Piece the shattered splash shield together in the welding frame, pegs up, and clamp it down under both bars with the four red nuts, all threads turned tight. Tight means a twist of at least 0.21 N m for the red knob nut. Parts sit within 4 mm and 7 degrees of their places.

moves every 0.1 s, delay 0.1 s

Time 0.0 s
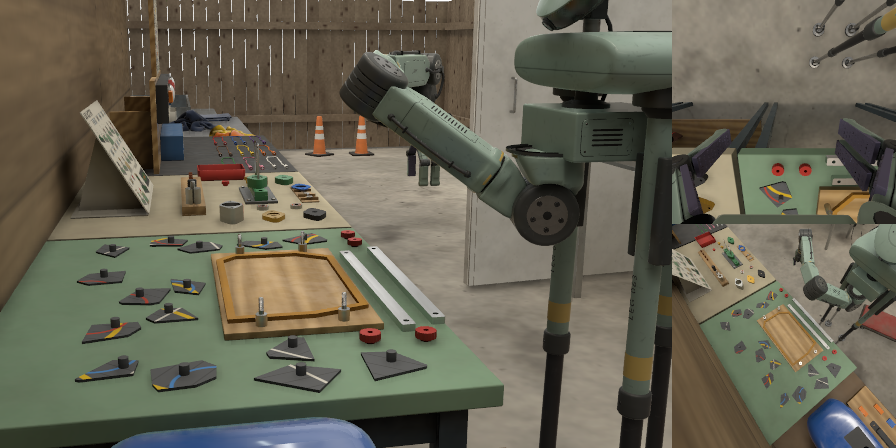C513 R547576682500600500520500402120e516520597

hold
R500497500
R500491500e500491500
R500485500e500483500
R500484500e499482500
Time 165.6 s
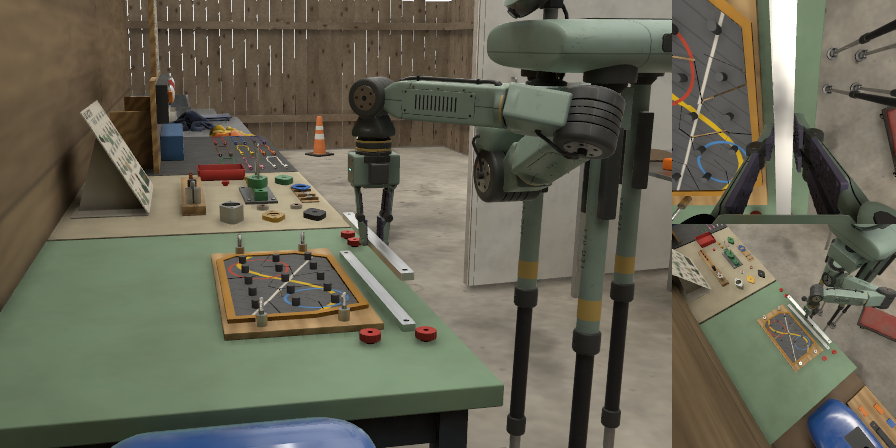C513 R514585592501600500598499519021e595531553

R457502491500499501500
R470502494
R485505497
R495507499
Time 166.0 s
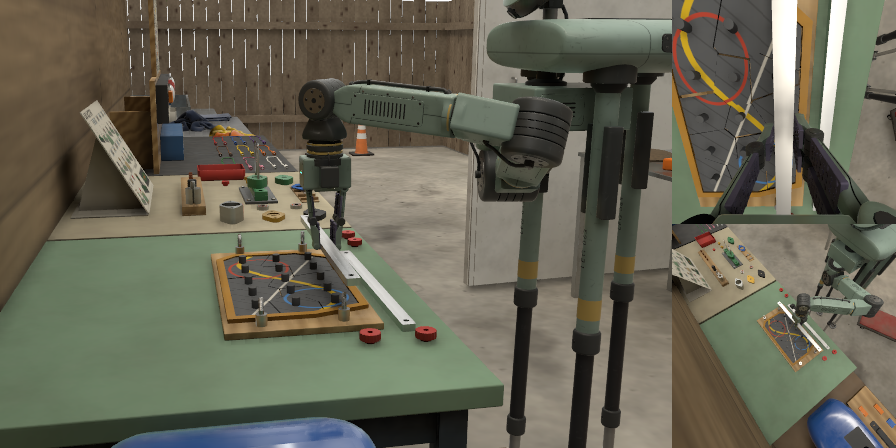C513 R494586588501600500598499520021e576535551

hold
R500501500
hold
hold
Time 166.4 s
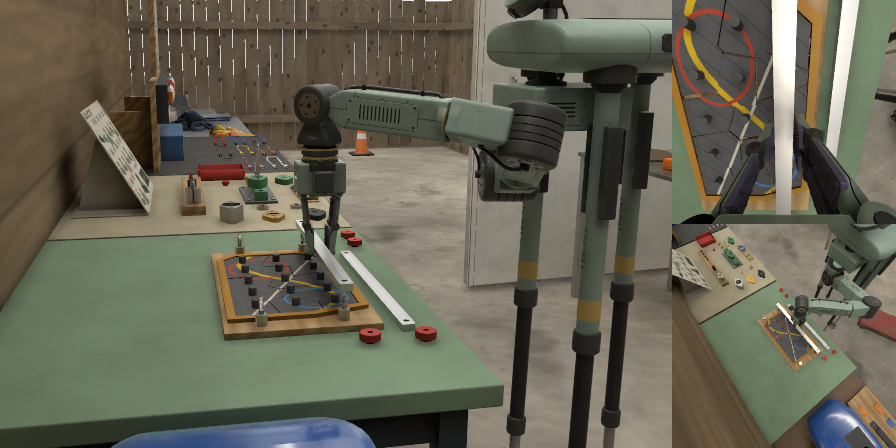C513 R493588587500600500598500520021e575536551

hold
R500500500
R500502500
R501504500
R501504500
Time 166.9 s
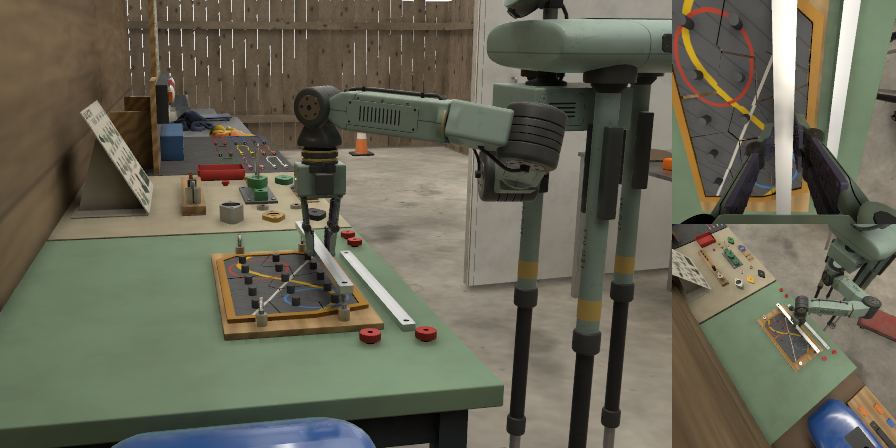C513 R493589587500600500598500520021e575536551

R500504500
R500505500
R500505500
R500505500
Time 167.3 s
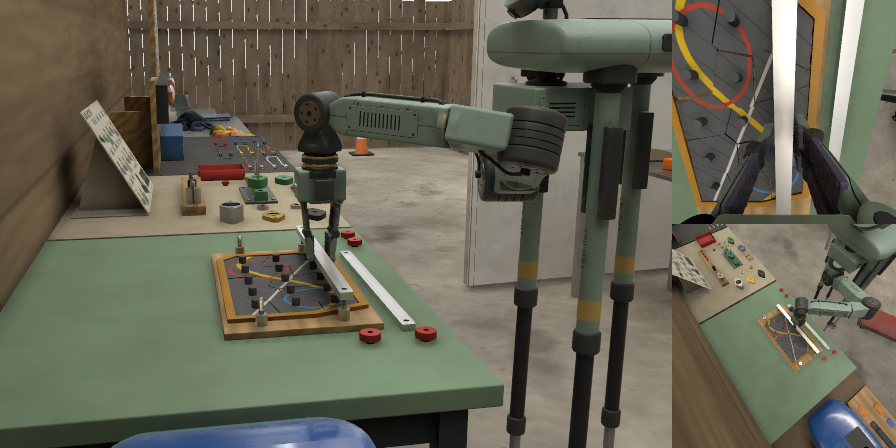C513 R493591587500600500598500520021e575537551

R500504500
R500504500
R500505500
R500505500
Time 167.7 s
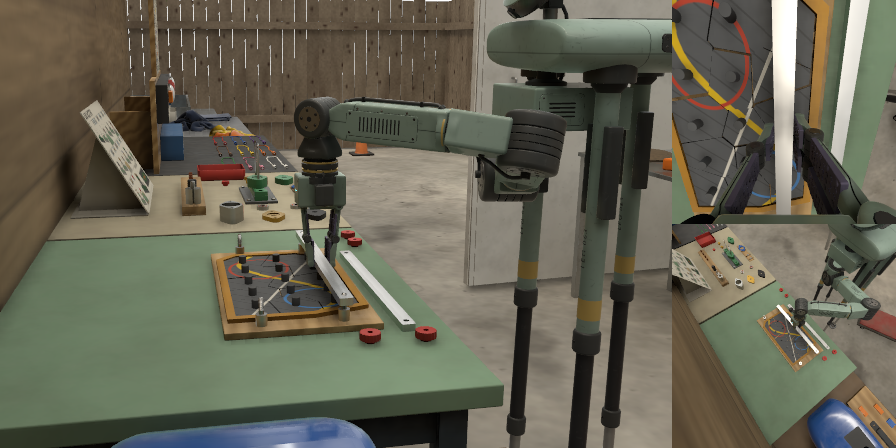C513 R493594587500600500598500520021e575539550

R500505500
R500504500
R501504500499500500500
hold
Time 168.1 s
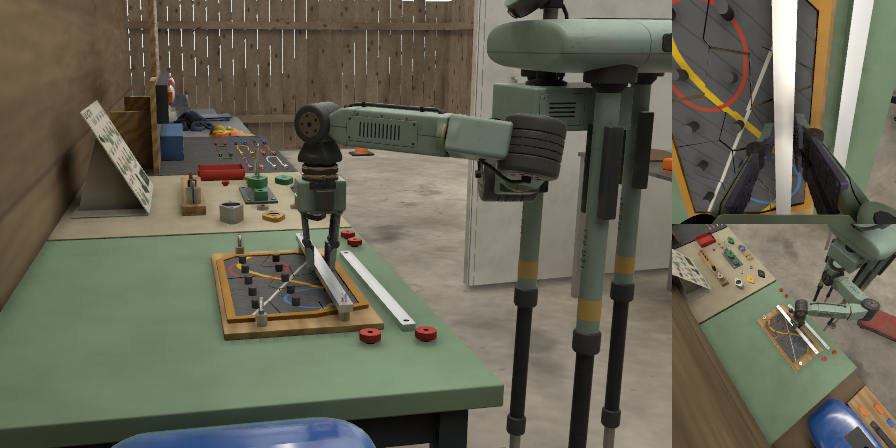C513 R493595587499600501598500520021e575540550

R500499500
hold
hold
hold
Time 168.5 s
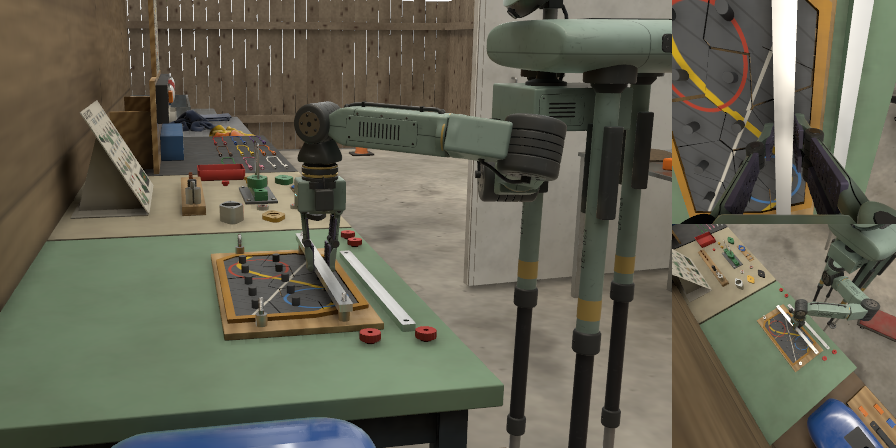C513 R493595587500600501598500520021e575540550

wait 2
R500500499
hold
R501500499
R501500499
R502500498
R502500498
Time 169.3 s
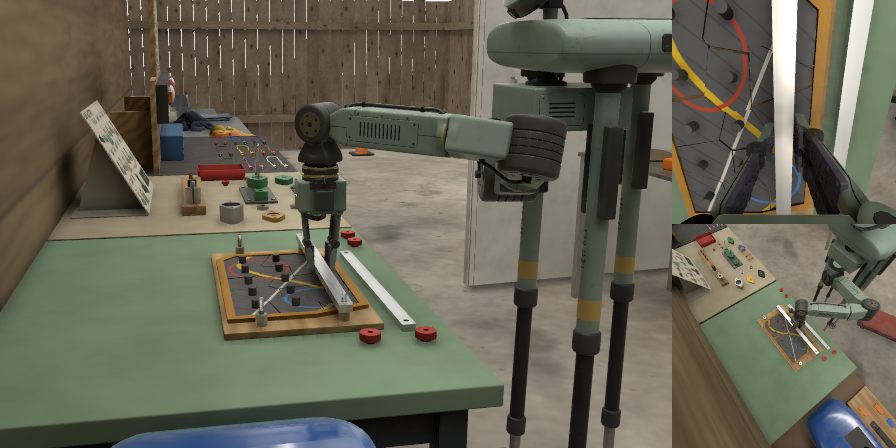C513 R493596587500600500598500520021e575540550

hold
R500501499
R499501499
R498500500
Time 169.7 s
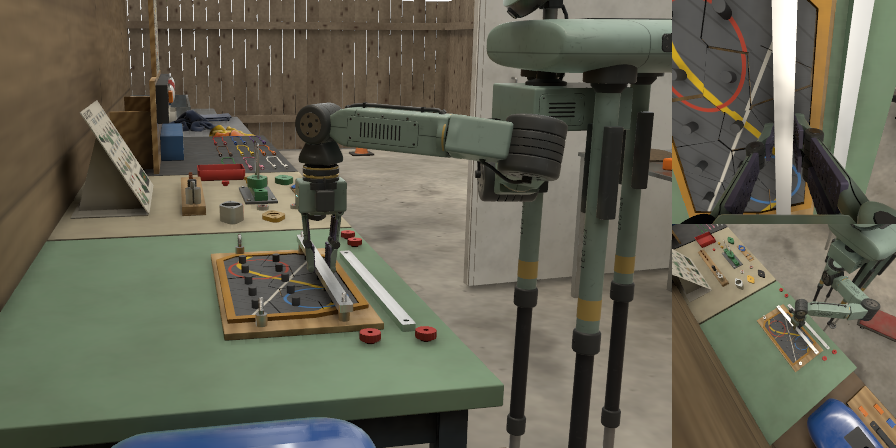C513 R493596587500600500598500520021e575540550

hold
R498500500
R498500501
R497500501
hold
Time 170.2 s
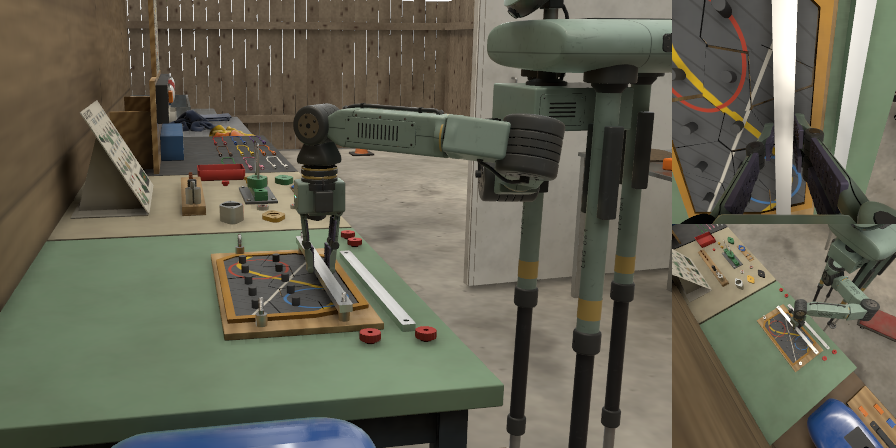C513 R493596587500600499598500520021e575540550

R498501501
R499501500
R500500499
hold
R501500499
hold
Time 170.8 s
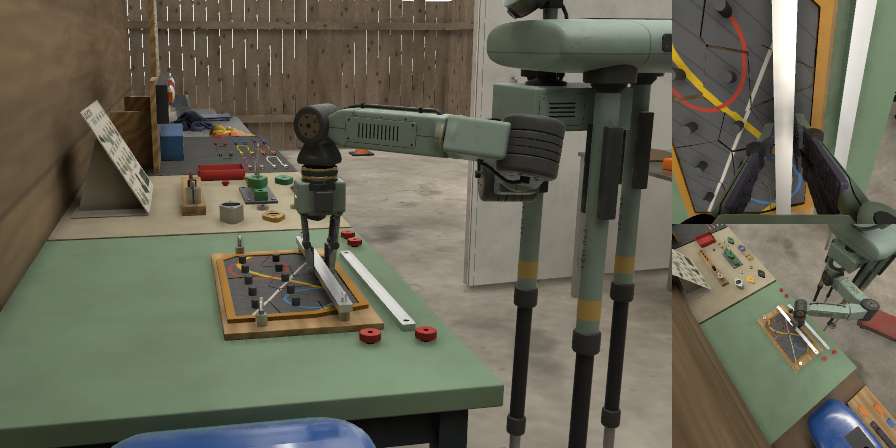C513 R493596587500600499598500520021e575540550

R501501499
hold
hold
R500499500500500500500
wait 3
R500500499500500500519
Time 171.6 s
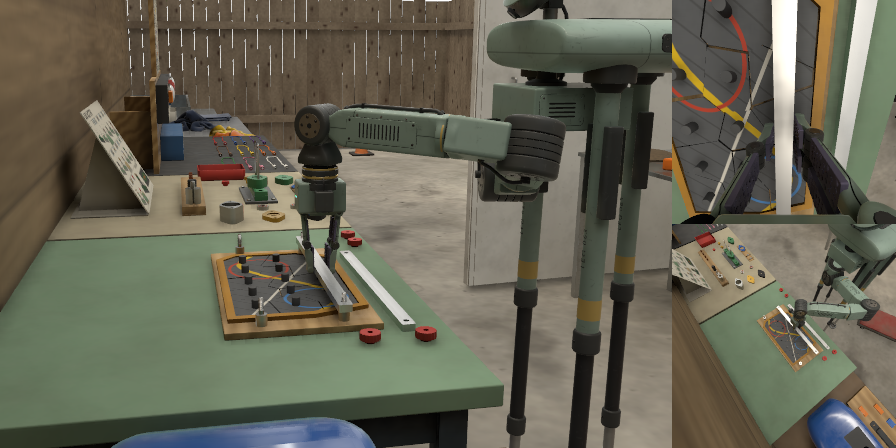C513 R493596587500600499598501520021e575540550

hold
hold
hold
hold
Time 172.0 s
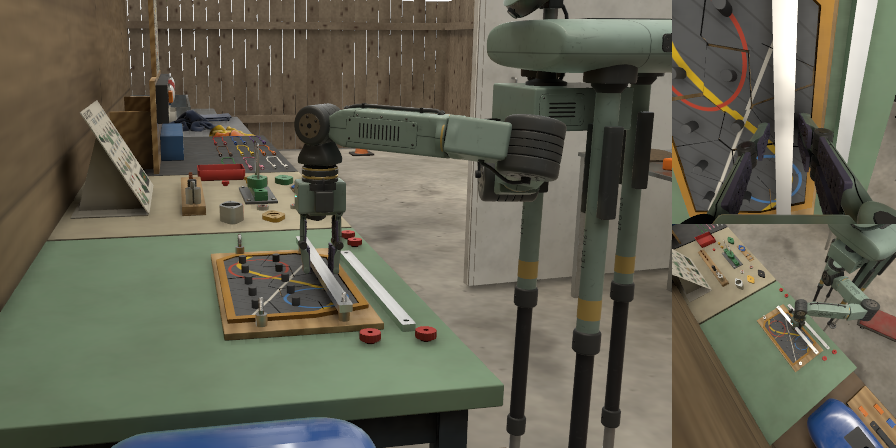C513 R493596587500600499598501520040e575540550

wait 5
R501500501
hold
hold
hold
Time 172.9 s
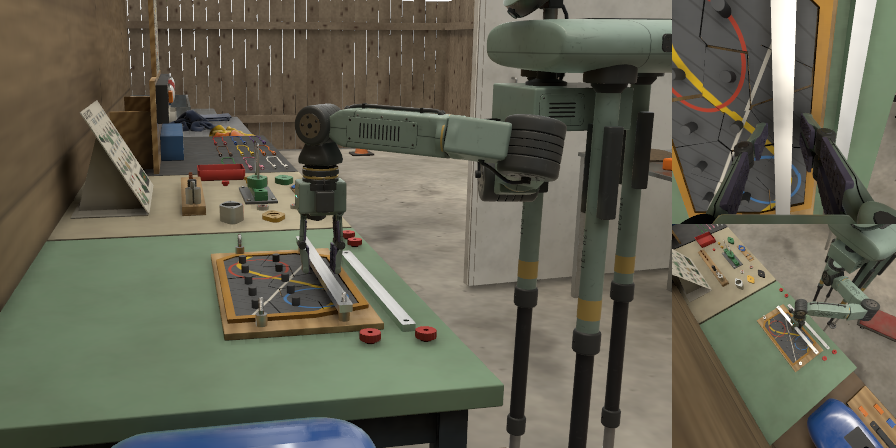C513 R493596587500600499598501520041e575540550

R500493500501500499494
R501485499
R505481499
R511482499
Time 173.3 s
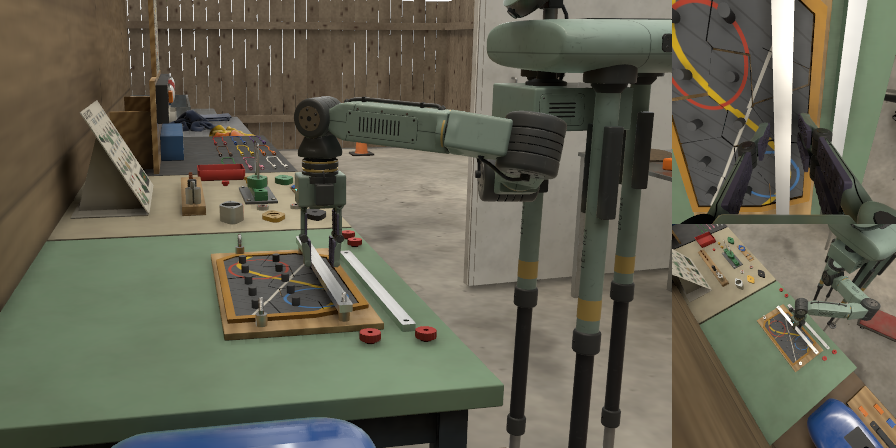C513 R494592587500600500598500520035e575539550

R524489499
R537496499501499500500e536499499
R543499498
R542500498500499499500
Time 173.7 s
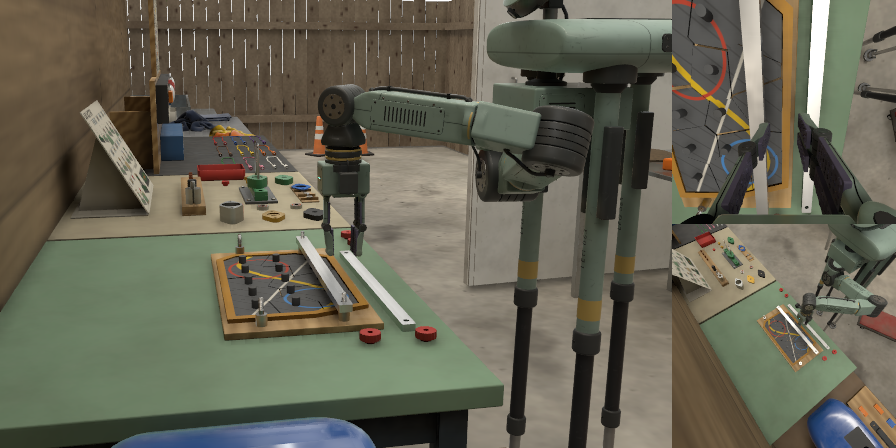C513 R506588587500600501598500521035e585538550

R528500499
R515500500
R506501500
hold
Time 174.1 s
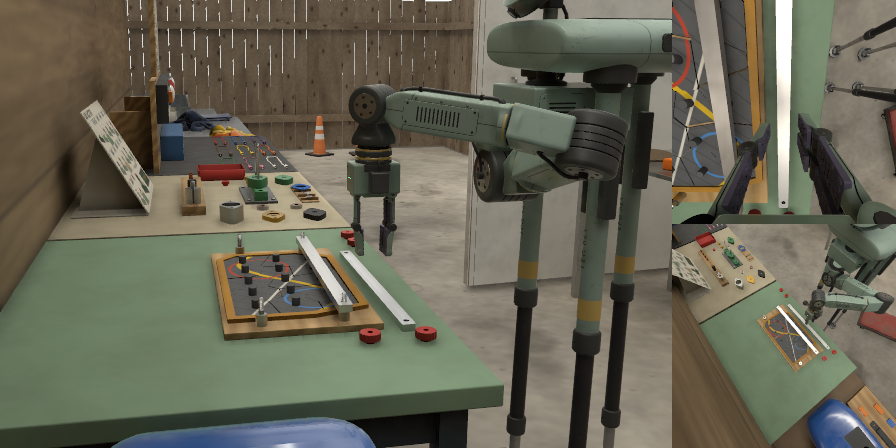C513 R517588586500600500598500521035e598539550

R500500500
hold
R500501500
R500507500
R499513501500500501500
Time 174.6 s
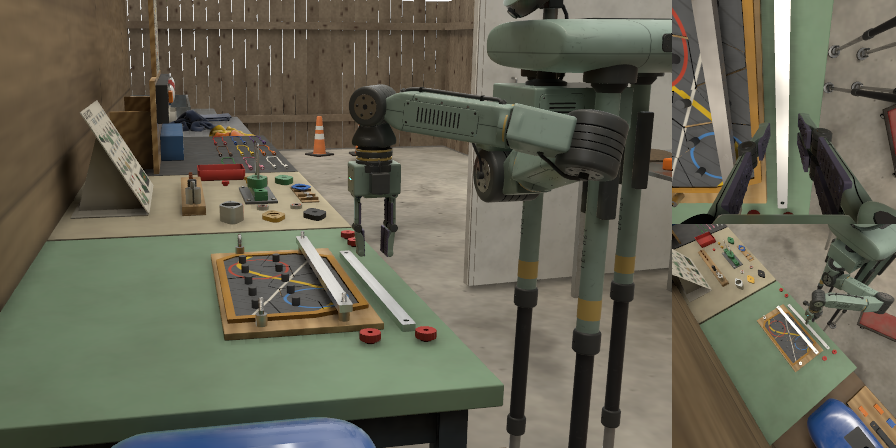C513 R517588586501600500598499521035e598539550

R499519501
R500521501
R500522501e499506499
R499521500
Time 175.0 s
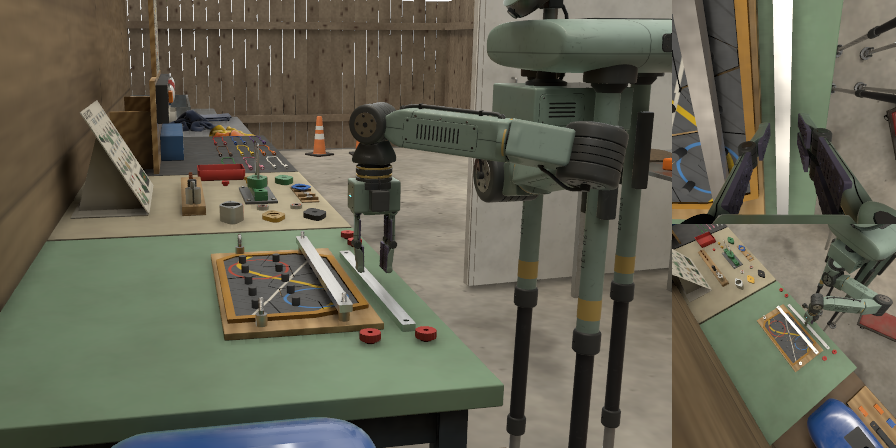C513 R517597587500600501598500521035e599543549

R500518500
R500513500
R500507500
hold
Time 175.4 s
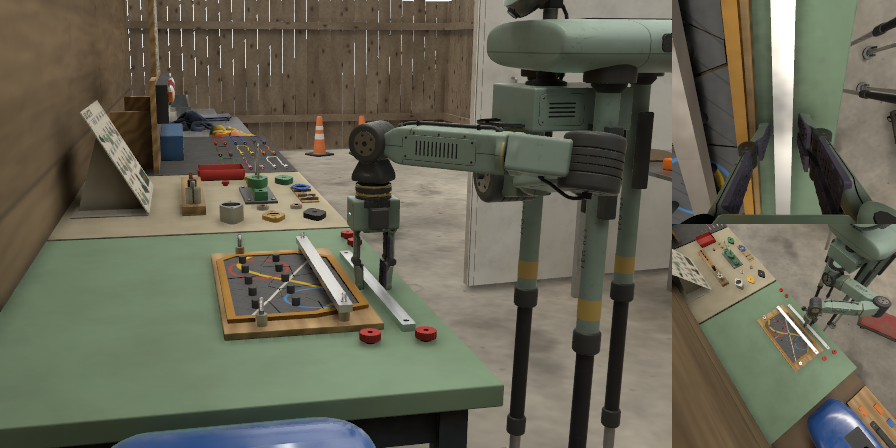C513 R516604587500600500598500521035e598546549

hold
R500501500500500500490
R500501500500500500490
R500501500500500500490
R500501500500500500490
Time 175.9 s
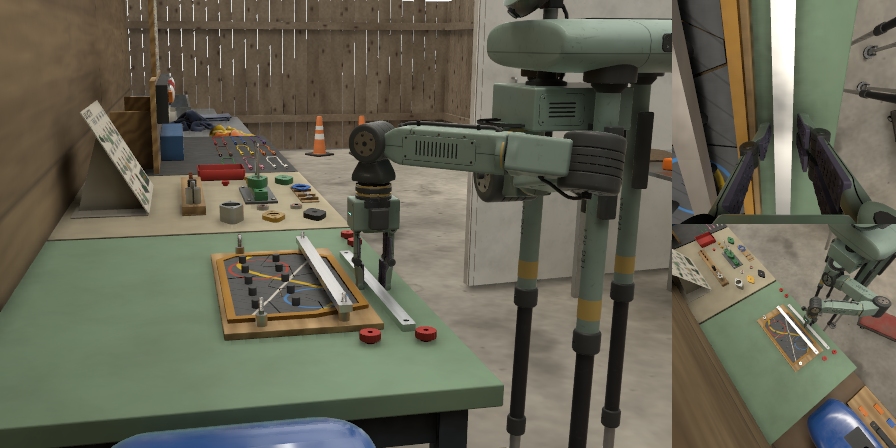C513 R516604587500600500598500521029e598546549

R500501500500500500474
hold
hold
hold
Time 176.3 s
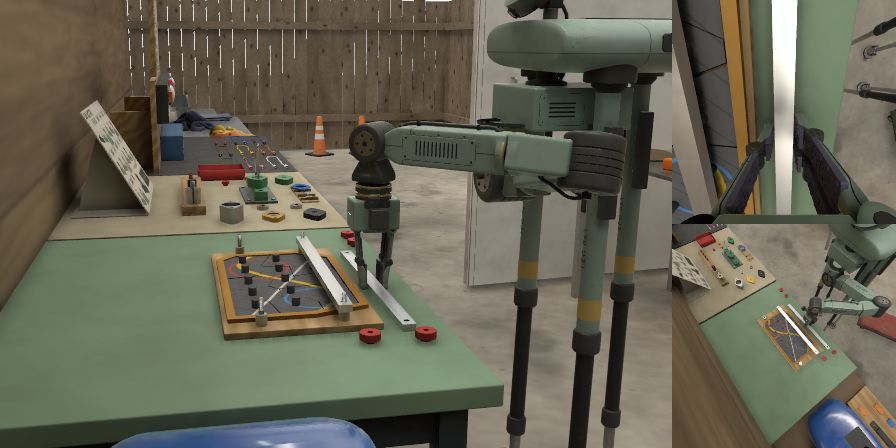C513 R516604587500600500598500521022e598546548

hold
hold
R500496500
R500487500
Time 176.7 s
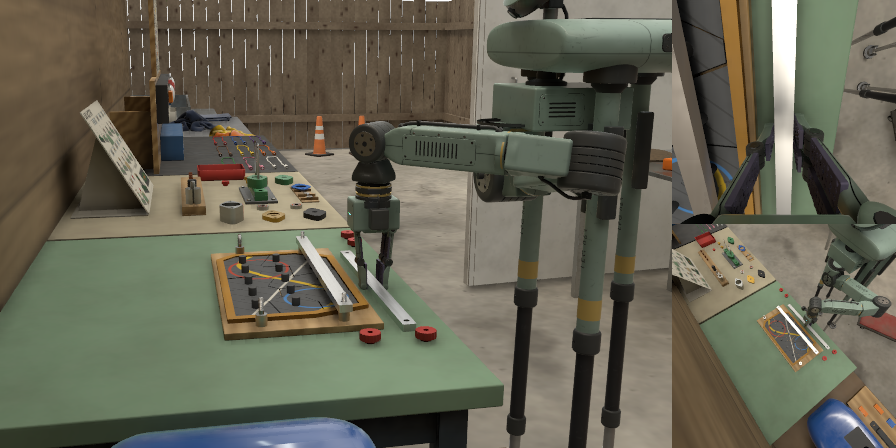C513 R517604587500600500598500521021e598546549

R500474500
R499462500
R492462499e492480504
R482471498e482482503
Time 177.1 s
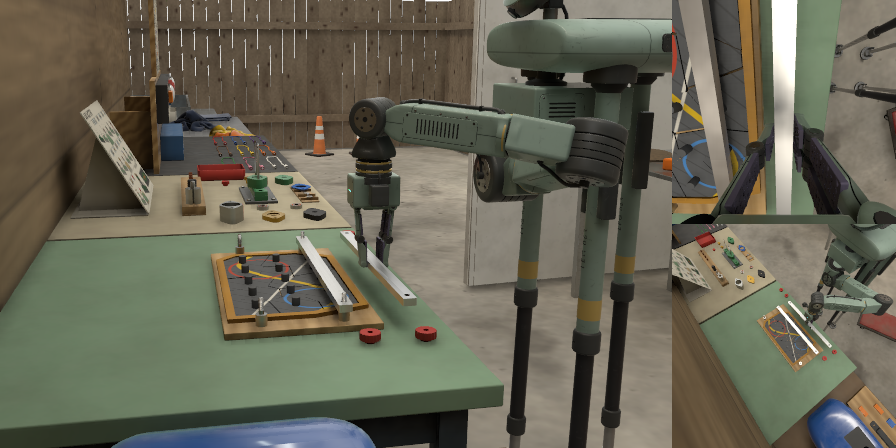C513 R516591587500600500598500521021e598542549

R467482496e466487502
R450492495e453492501
R440498494e445496503
R434500493e441498507
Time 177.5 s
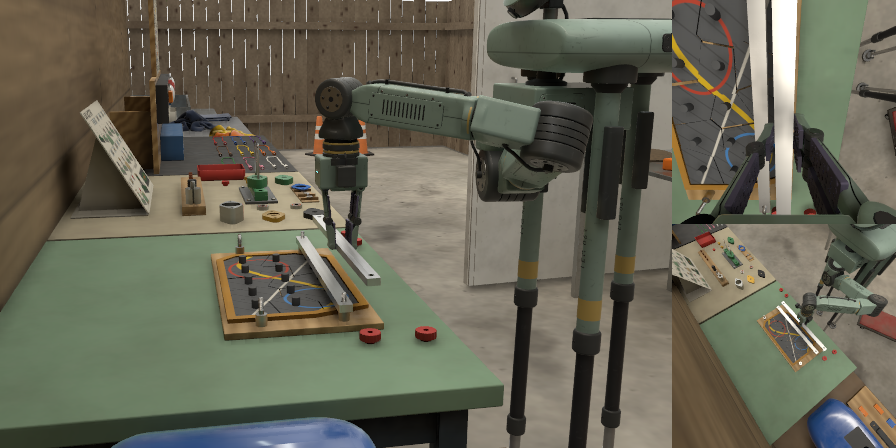C513 R499585585501600501598499521021e585536550

R434500493500501501500e443501510
R436499493e444501514
R446500494e454502514
R460502496e466503512
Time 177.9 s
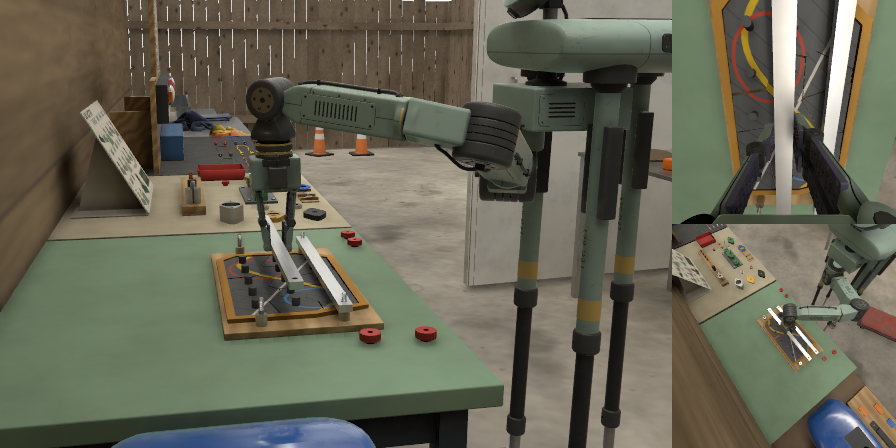C513 R471585582501600501598498520021e559536555

R475504497
R489506498
R498506499
hold
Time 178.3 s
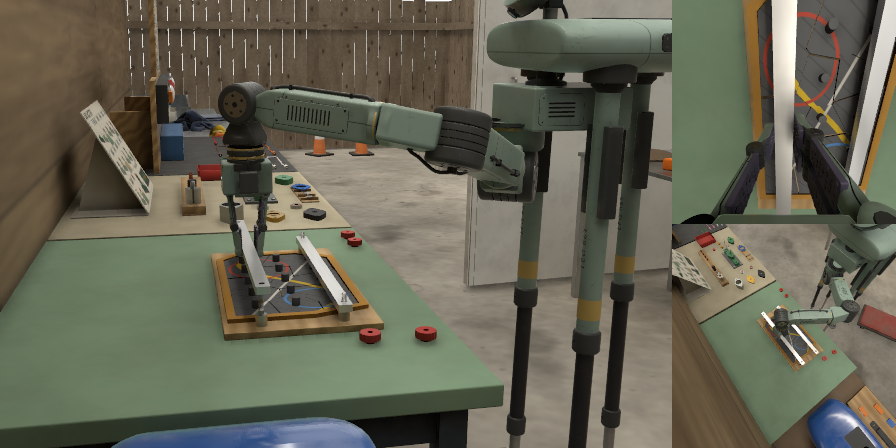C513 R462587581500600501598500520021e548538558

hold
hold
R500500500
R499502500
R499504500
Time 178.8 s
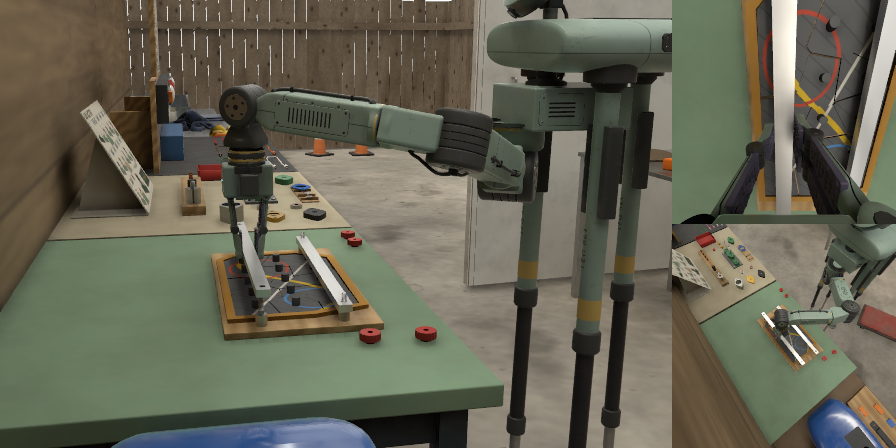C513 R462588581500600501598500520021e549538558

R500505500
R501505500
R500504500
R500504500500500500500
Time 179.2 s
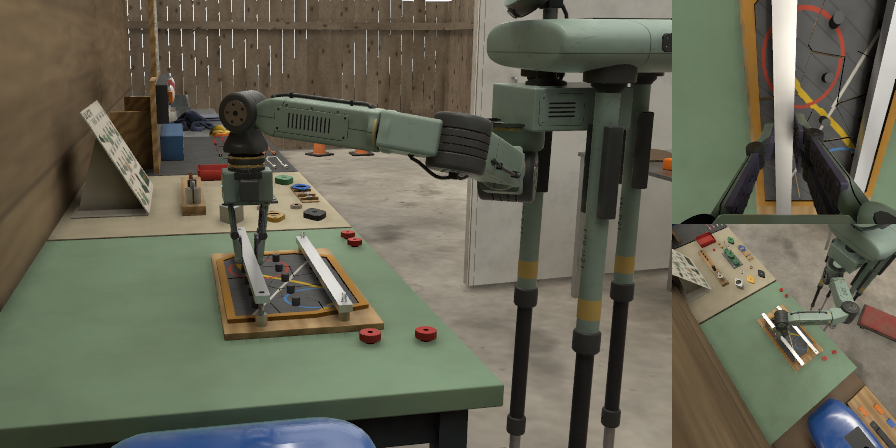C513 R462591581500600500598500520021e549540558

R500505500
R500505500
R501504500
R501504500
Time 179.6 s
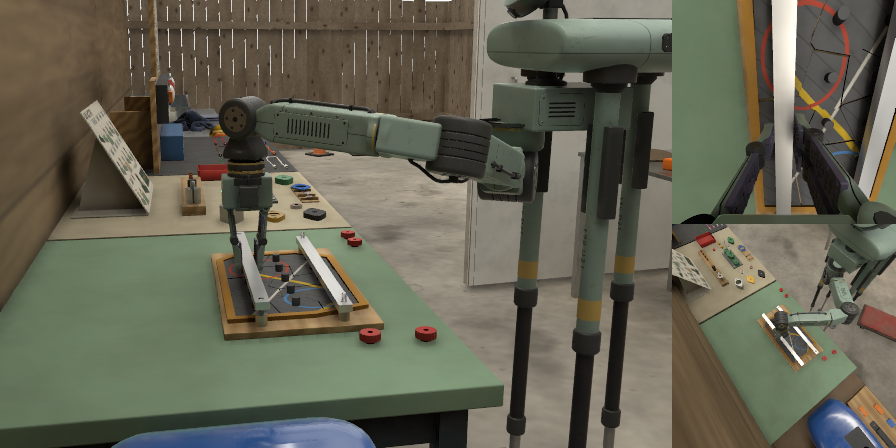C513 R462593581500600501598500520021e548541557

R500505500
R500505500
R500505500
R500505500
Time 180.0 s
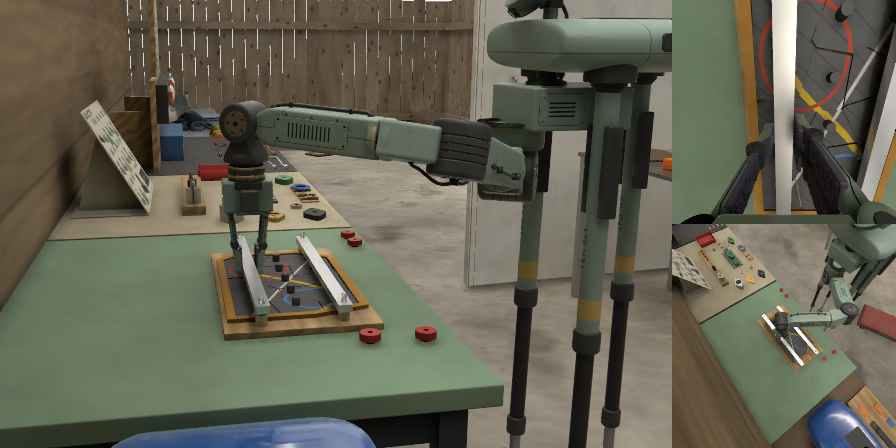C513 R462595581500600500598500520021e548542557

R500499500
hold
hold
hold
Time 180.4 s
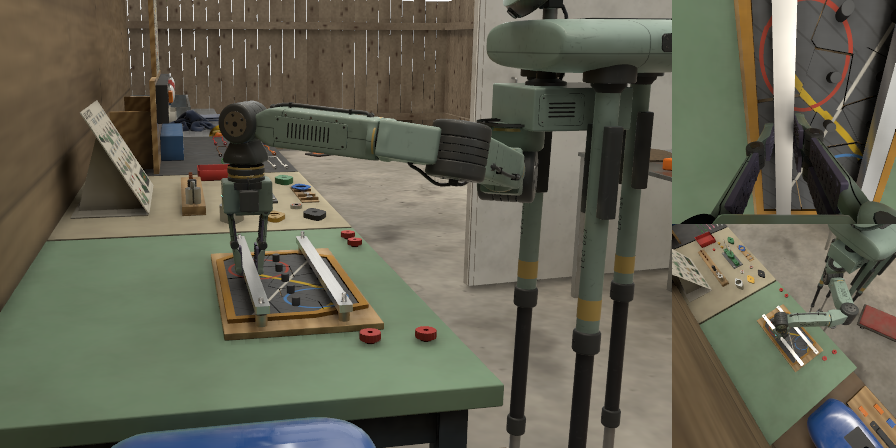C513 R462595581500600500598500520021e548542557

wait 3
R501500501
hold
R501501501
R501501502
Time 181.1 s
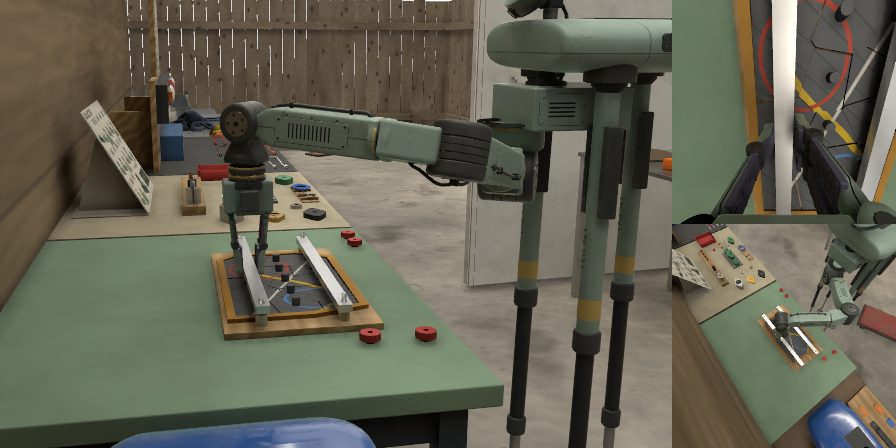C513 R462595581500600500598500520021e549542557

hold
hold
R501500500
R500500499
R499500499
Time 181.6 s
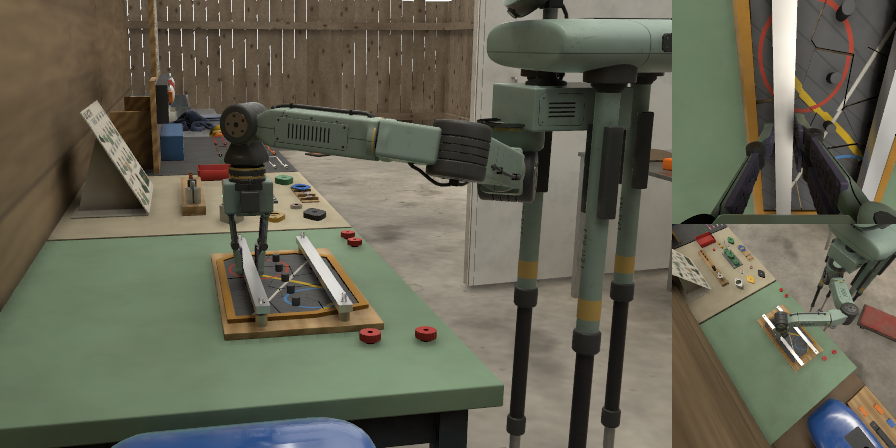C513 R462595581500600499598500520021e549542557

R499500498
R499500498
R499500498
R499500497
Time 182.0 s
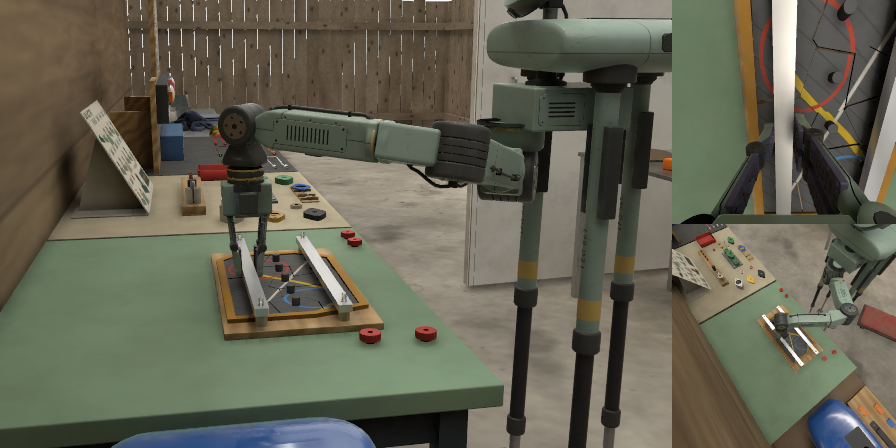C513 R461596581500600500598500520021e548543557

hold
R500501499
R501501500
R501500500
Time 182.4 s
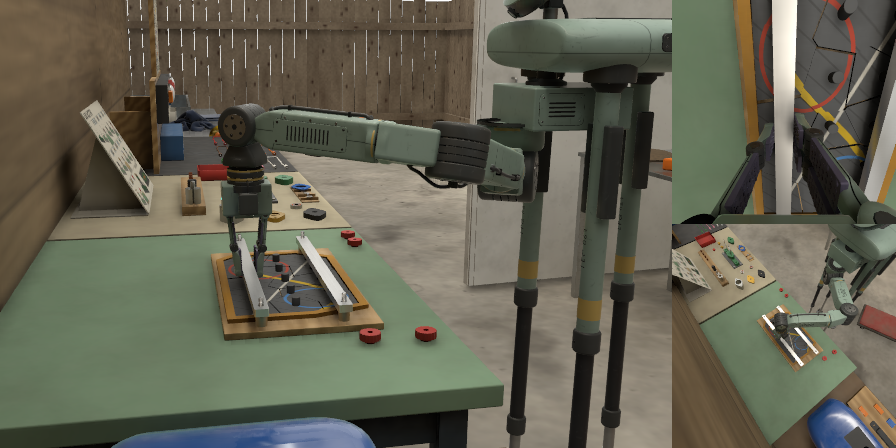C513 R462596581500600501598500520021e548543557

R501499501
R501500501
R501500501
hold
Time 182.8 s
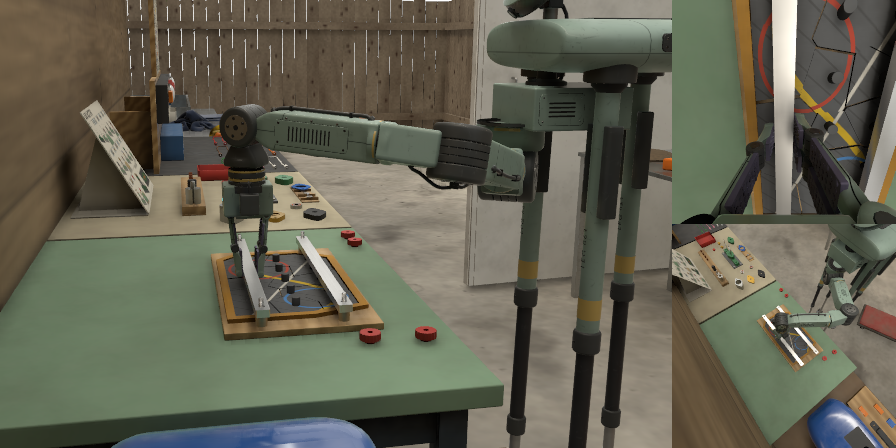C513 R462596581500600501598500520021e549543556

hold
R501501501500500500519
hold
hold
hold
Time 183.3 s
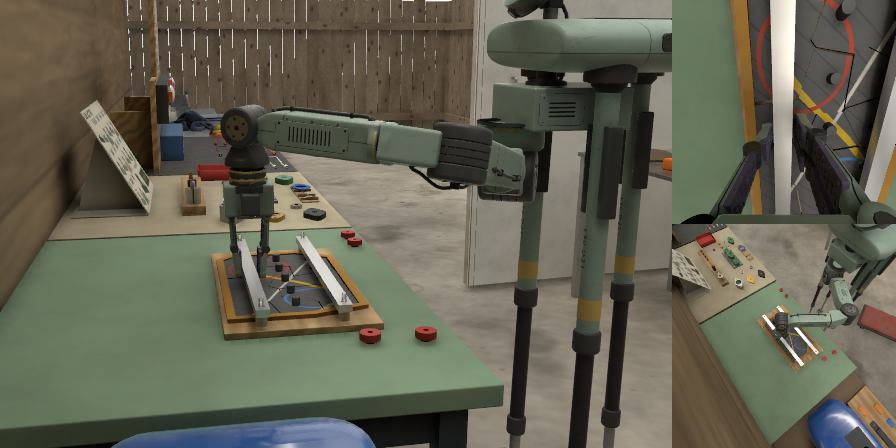C513 R462596581500600501598500520030e549544556

hold
hold
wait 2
R500492500499500500507
R500483499
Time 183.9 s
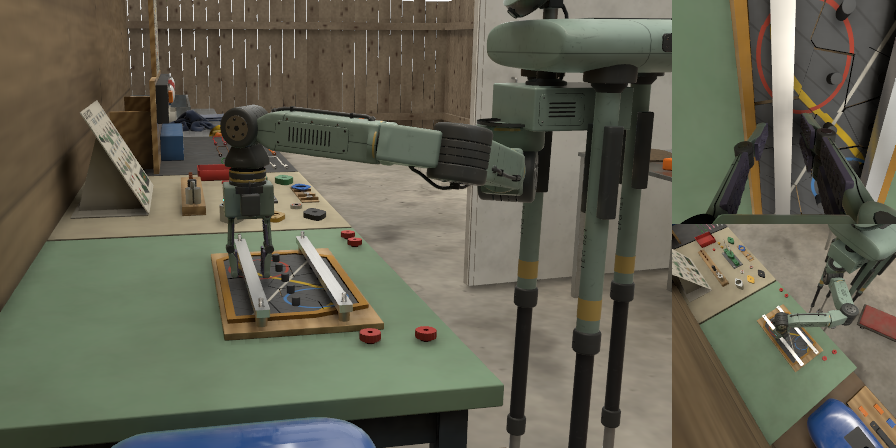C513 R462596581500600501598500520041e549544556

R502478497
R506481493500499500500
R515488481500497500500
R525496470500495499500e528496490
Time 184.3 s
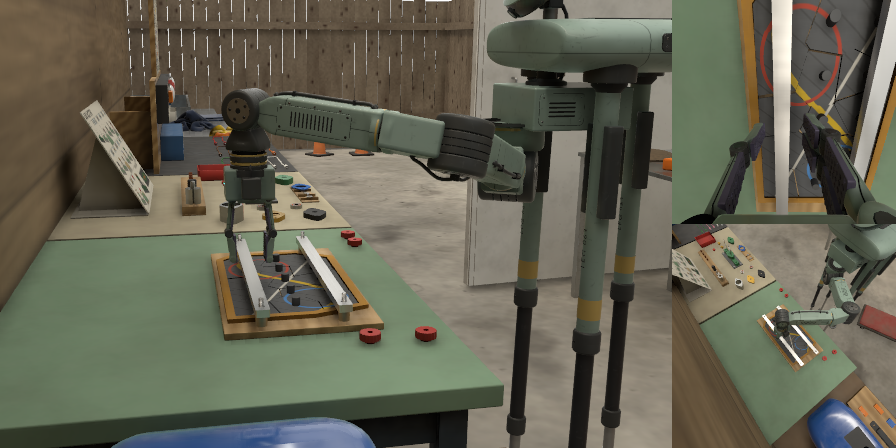C513 R463588580500600500598500520048e550540557

R533499461500494500500e537498487
R537499456500494500500e542501487
R538500455500494500500e540501490
R538501454500493499500e540503492
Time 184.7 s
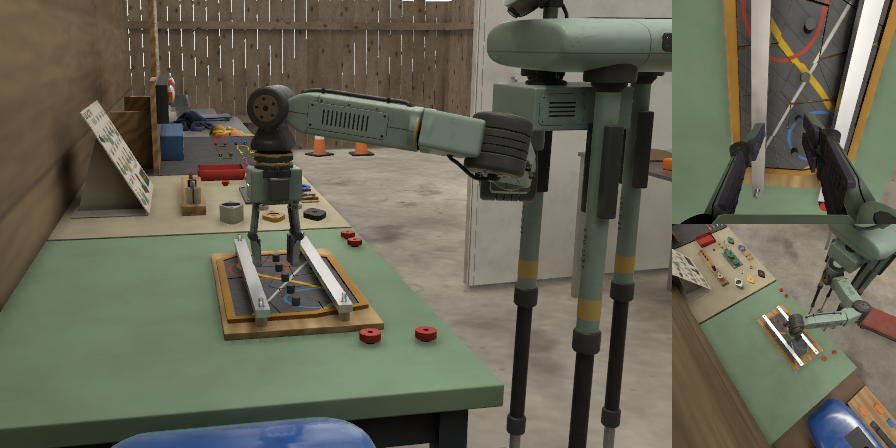C513 R477587564500600499596501528048e565540552

R539500454500493499500e538503494
R539500454500493500500e537503496
R538500455500493500500e533503498
R538500454500493499500e530502500
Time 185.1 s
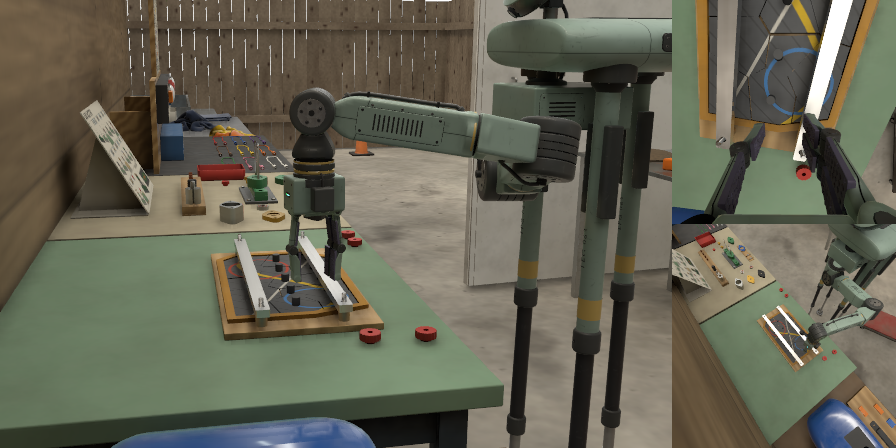C513 R494587544500600500592500538048e583541549

R538499454500493499500e528501501
R535500458500494500500e524502501
R528504467499495500500
R519509477
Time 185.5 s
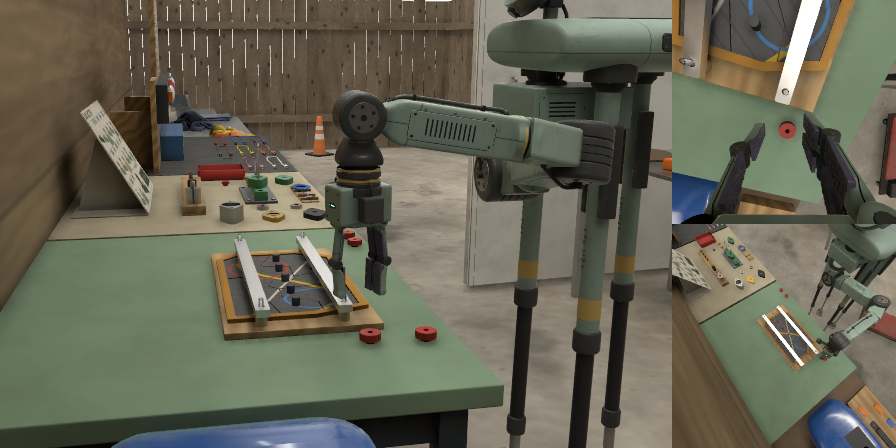C513 R510587524500600500588500547048e595542549

R509513489499499499500
R503514496500499499500
R500509499
hold
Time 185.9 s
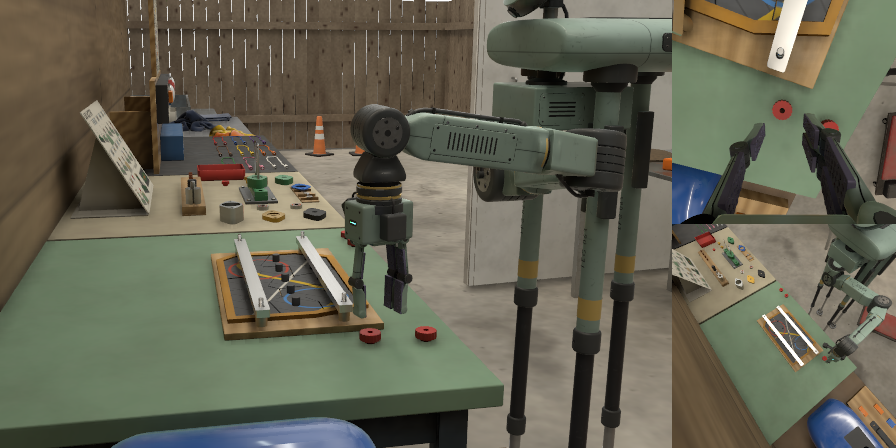C513 R515592518500600500587500550048e599545549

hold
R497506505
R494514510500500501500
R493519510e501507499
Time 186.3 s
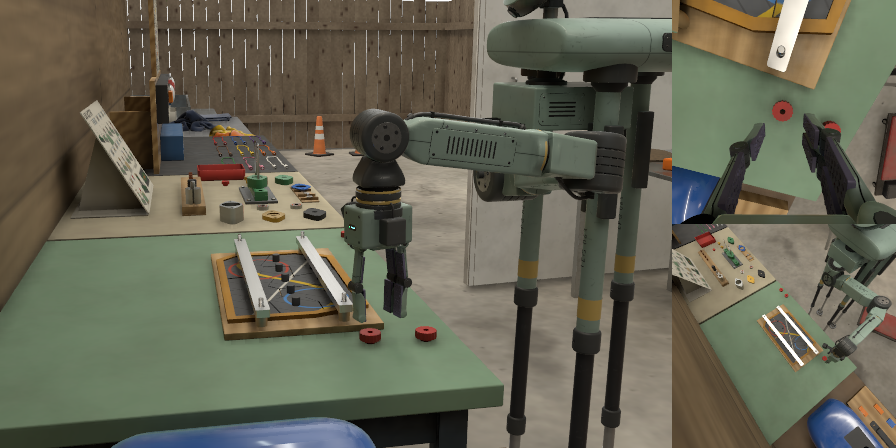C513 R515594518501600500587500550048e599546548

R495519506
R498517504
R499514501
R500508500
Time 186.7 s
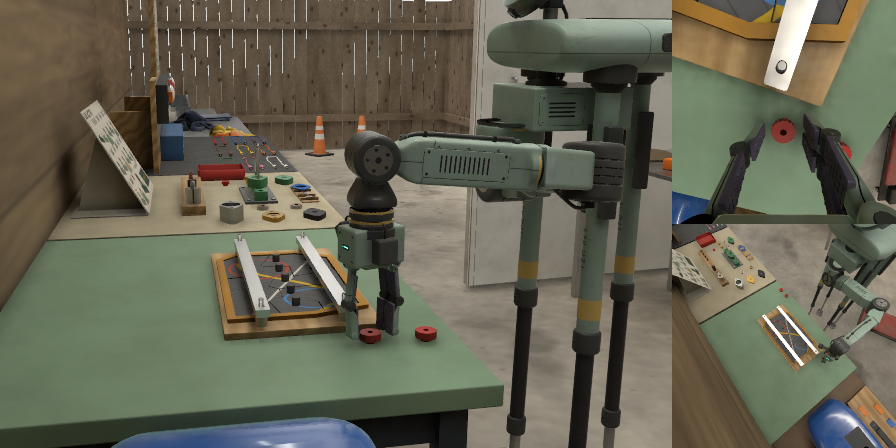C513 R513602522500600500587500550048e599550548

R500503500
hold
hold
R500501500500500500474
hold
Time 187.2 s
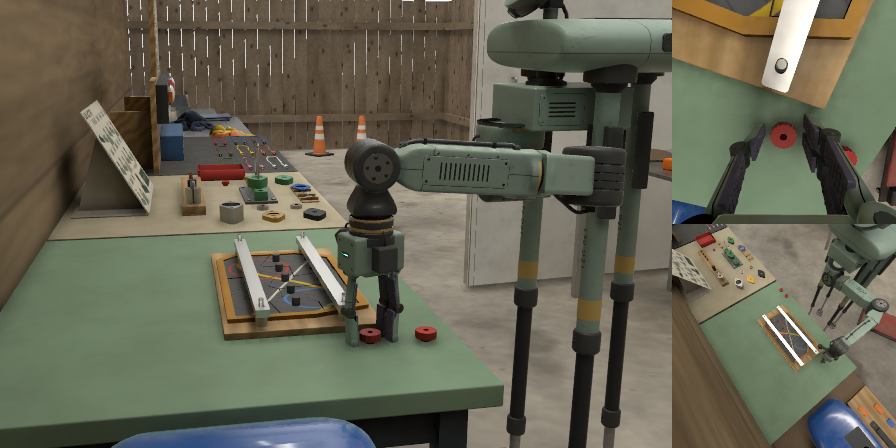C513 R513604521500600500587500550048e599551548

hold
hold
R500501500
hold
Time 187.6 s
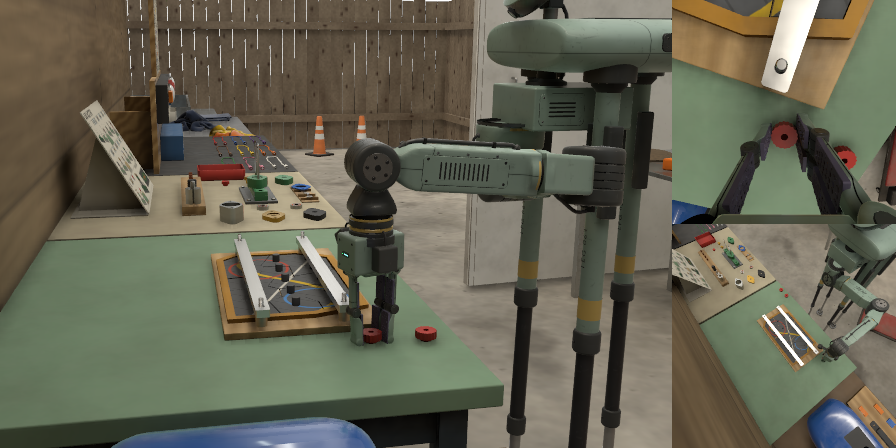C513 R513604521500600500587500550030e599551548

hold
hold
hold
R500501500500500500490
R500496500
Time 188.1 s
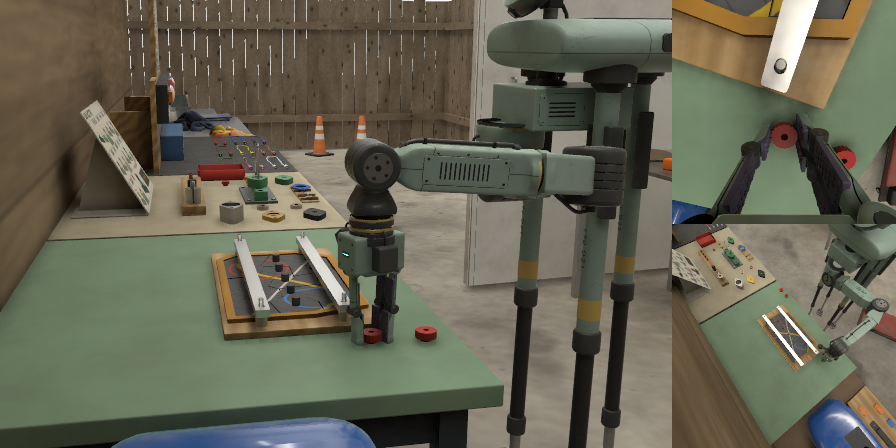C513 R513604522500600500587500550029e599551548

R500486500
R498474500500499500500
R494465501500496500500e492479503
R485465504500489500500
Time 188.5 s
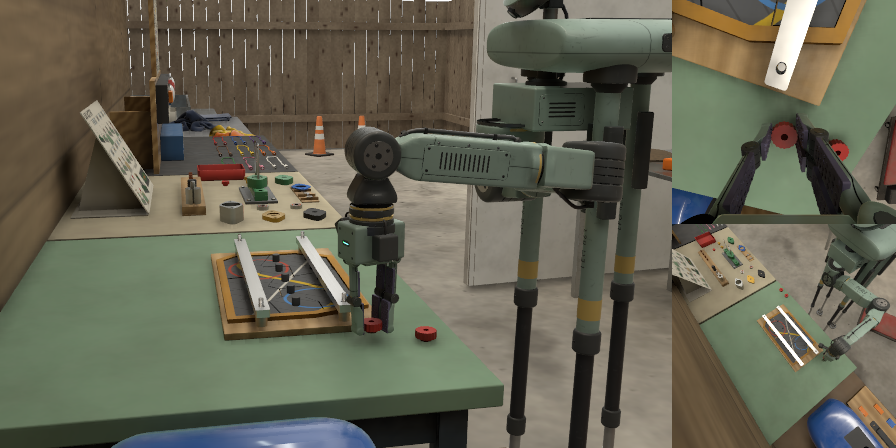C513 R512598522500600500586500551029e598548548

R472471507500479500500
R459481510500470500500
R450492512499463500500e454487504
R448499513499461500500
